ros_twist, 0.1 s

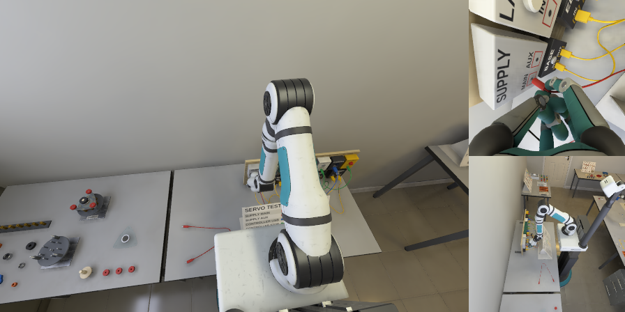R 488 -6 975, 51 -1 -86, -69 60 -41, 19, tips 0 33 87, 8 -3 145, -8 -8 125, -6 7 146, 19 4 102. Base. Camera 15 176 1875, 59 -9 -80, -14 -99 0

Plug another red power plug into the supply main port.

twist: {linear: {x: 0.009, y: -0.005, z: 0.002}, angular: {x: 0.00, y: 0.00, z: 0.00}}
gripper: {position: 0.021}
thumb: {thumb_x: 0.000, thumb_y: 0.000, thumb_z: 0.000}
index: {index_x: 0.000, index_y: 0.000, index_z: 0.000}
middle: {middle_x: 0.000, middle_y: 0.000, middle_z: 0.000}
ring: {ring_x: 0.000, ring_y: 0.000, ring_z: 0.000}
little: {little_x: 0.000, little_y: 0.000, little_z: 0.000}
cmd_vel: {linear: {x: 0.000, y: 0.000}, angular: {z: 0.00}}
